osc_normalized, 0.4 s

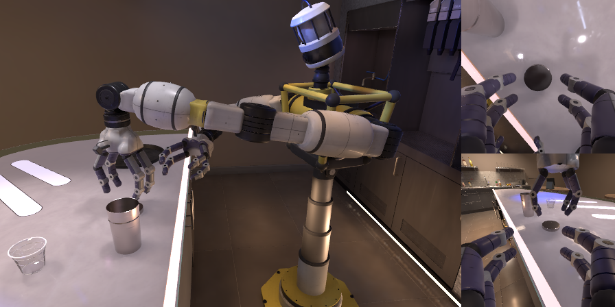R 744 25 96, 62 74 -26, 77 -64 0, 116, tips 29 -71 234, 29 71 234, -29 71 234, -29 -71 234. L 953 162 102, 0 0 -100, 77 -64 0, 106, tips 29 66 234, 29 -66 234, -29 -66 234, -29 66 234. Camera 872 1214 595, -27 -90 -34, -96 29 0

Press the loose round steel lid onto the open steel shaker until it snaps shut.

[0.000, 0.000, 0.000, 0.000, 0.000, 0.000, -0.15, 0.000, 0.000, 0.000, 0.000, 0.000, 0.000, 0.000, 0.000, 0.000, 0.000, 0.000, 0.000, -0.002, -0.002, -0.119, 0.000, 0.000, 0.000, 0.03, 0.000, -0.011, 0.000, 0.000, 0.009, 0.000, 0.000, 0.009, 0.000, 0.000, -0.009, 0.000]
